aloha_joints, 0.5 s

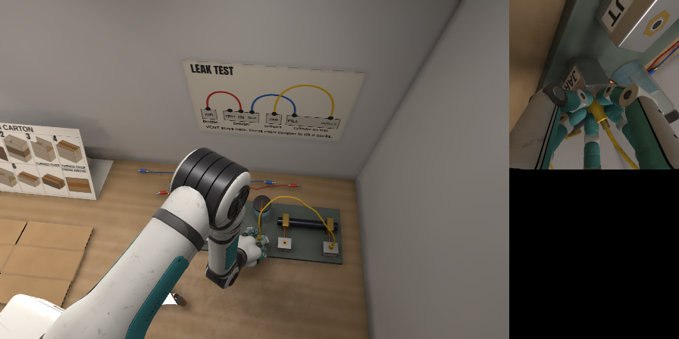R joints 10 79 112 2 -54 2, 540 -88 84, 67 -14 -73, 71 -17 68, 20, tips 0 -16 145, 16 -5 147, 13 13 147, -13 13 147, -17 -5 146. Torso joints 954. Base. Camera 235 -199 1069, 49 19 -85, 37 -93 0
[0.167, 1.373, 1.959, 0.037, -0.944, 0.032, 0.12, 0.000, -0.016, 0.145, 0.016, -0.005, 0.147, 0.013, 0.013, 0.147, -0.013, 0.013, 0.147, -0.017, -0.005, 0.146, 0.954, 0.000, 0.000, 0.000]

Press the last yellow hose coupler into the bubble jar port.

[0.176, 1.291, 1.972, 0.025, -0.753, -0.054, 0.27, 0.000, -0.035, 0.147, 0.024, -0.008, 0.147, 0.012, 0.024, 0.144, -0.012, 0.023, 0.144, -0.024, -0.008, 0.146, 0.954, 0.000, 0.000, 0.000]
